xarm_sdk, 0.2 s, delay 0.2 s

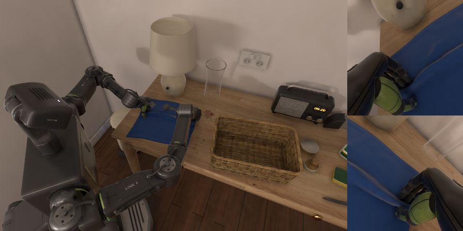R 591 161 17, 3 3 -100, 67 74 4, 18, tips 15 25 125, 21 58 126, 4 58 125, -12 59 122, -28 60 109. L 397 317 17, 3 4 -100, -60 -80 -5, 29, tips 15 -15 124, 21 -59 126, 4 -59 125, -12 -59 122, -28 -60 109. Camera 263 -506 863, 23 64 -73, 93 -36 -3
right.set_servo_cartesian([590.6, 160.9, 17.4, 177.6, 0.1, 137.9])
right.set_gripper_position(158)
right.move_thumb(14.6, 25.2, 125.0)
right.move_index(20.9, 58.0, 125.7)
right.move_middle(4.1, 58.0, 125.4)
right.move_ring(-12.4, 58.7, 121.9)
right.move_little(-27.7, 59.9, 109.1)
left.set_servo_cartesian([396.7, 317.3, 17.0, -177.4, 0.0, -36.9])
left.set_gripper_position(257)
left.move_thumb(14.6, -15.2, 124.1)
left.move_index(20.8, -59.3, 125.6)
left.move_middle(4.2, -59.0, 125.4)
left.move_ring(-12.3, -58.6, 121.8)
left.move_little(-27.7, -60.0, 109.2)

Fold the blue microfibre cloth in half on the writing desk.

right.set_servo_cartesian([590.8, 161.5, 12.5, 177.4, 0.1, 137.9])
right.set_gripper_position(64)
right.move_thumb(15.5, 27.1, 124.3)
right.move_index(21.0, 48.1, 125.4)
right.move_middle(4.1, 48.6, 125.7)
right.move_ring(-12.5, 49.2, 122.0)
right.move_little(-27.8, 51.7, 109.1)
left.set_servo_cartesian([396.2, 317.7, 13.2, -177.2, 0.3, -37.0])
left.set_gripper_position(174)
left.move_thumb(15.5, -16.0, 124.3)
left.move_index(20.8, -49.2, 124.9)
left.move_middle(4.2, -51.0, 125.4)
left.move_ring(-12.3, -50.5, 121.8)
left.move_little(-27.8, -51.9, 109.3)
